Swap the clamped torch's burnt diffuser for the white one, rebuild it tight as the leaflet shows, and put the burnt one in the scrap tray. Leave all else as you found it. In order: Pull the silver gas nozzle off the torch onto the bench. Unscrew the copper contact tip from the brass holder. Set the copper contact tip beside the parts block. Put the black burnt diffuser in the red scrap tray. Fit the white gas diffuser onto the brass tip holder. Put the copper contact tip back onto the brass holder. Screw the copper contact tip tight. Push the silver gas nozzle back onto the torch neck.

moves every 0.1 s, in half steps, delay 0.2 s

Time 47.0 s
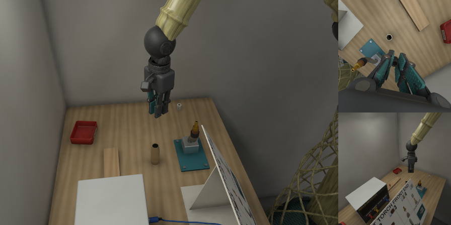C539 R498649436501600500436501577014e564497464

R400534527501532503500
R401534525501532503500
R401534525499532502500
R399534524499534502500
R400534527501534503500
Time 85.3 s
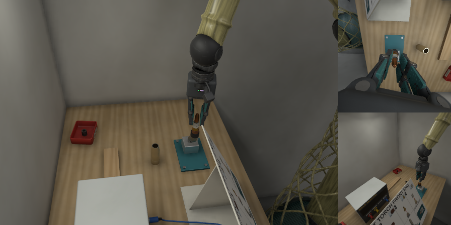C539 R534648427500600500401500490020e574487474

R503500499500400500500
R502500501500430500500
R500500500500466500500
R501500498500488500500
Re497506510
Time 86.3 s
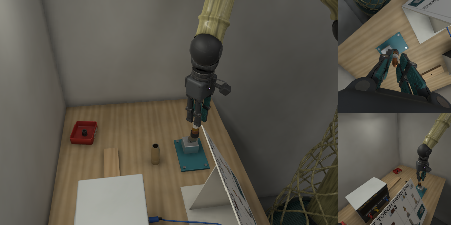C539 R534648427500600500434500425009e569494491

R501498498500532500500
R501498498500552500500
R501498498500564500500
R501498498500568500500
R501498498500570500500
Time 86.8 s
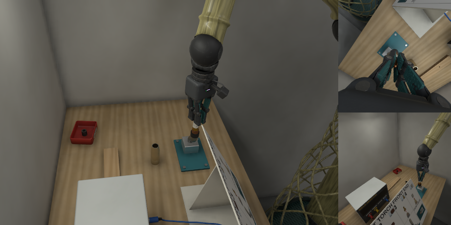C539 R534648427500600500409500458007e571490483

R501498498500572500500
R501498498500570500500
R501498498500570500500
R500498500500570500500
R501498498500570500500
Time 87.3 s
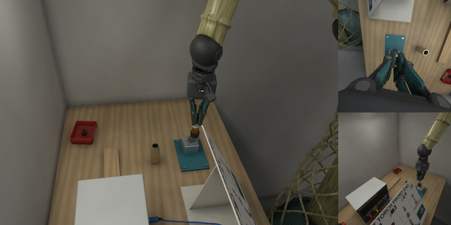C539 R534648427500600500402500518007e576485468

R501498498500570500500
R501498498500568500500
R501498498500570500500
R501498498500570500500
R501498498500570500500
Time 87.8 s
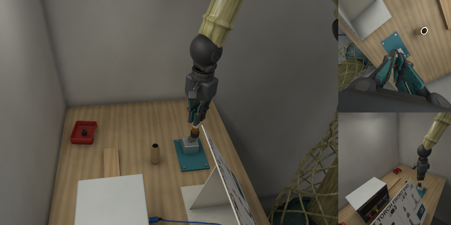C539 R534648427500600500439500579007e581483455

R501498498500566500500
R501498498500550500500
R501498498500532500500
R500498500500524500500
R501498498500522500500
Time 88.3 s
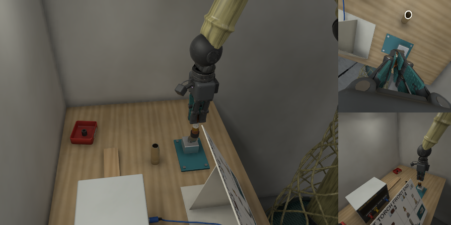C539 R534648427500600500480500598007e585482445

R501498498499522502500
R501498498499526502500
R501498498500542500500
R501498498500560500500
R501498498500568500500
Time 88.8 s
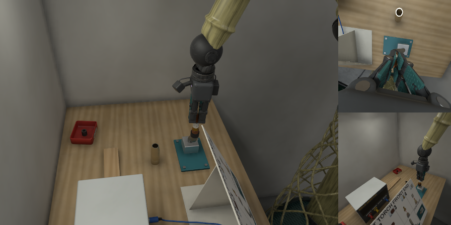C539 R534648427500600500515500599007e586482440

R501498498500568500500
R500500500500498500500
hold
hold
hold
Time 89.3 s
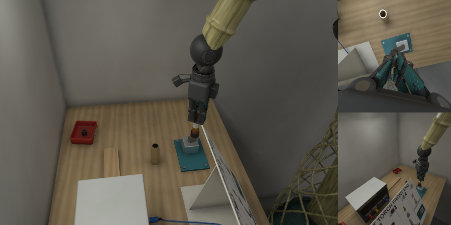C539 R534648427500600500534500594006e588483436

hold
R501500498500526500500
R501500498500552500500
R501500498500554500500
R501500498500546500500
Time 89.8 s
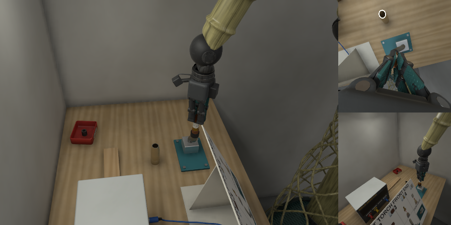C539 R534648427500600500555500584007e589483432

R500500500500528500500
hold
hold
R500500500500514500500
R500500500500524500500
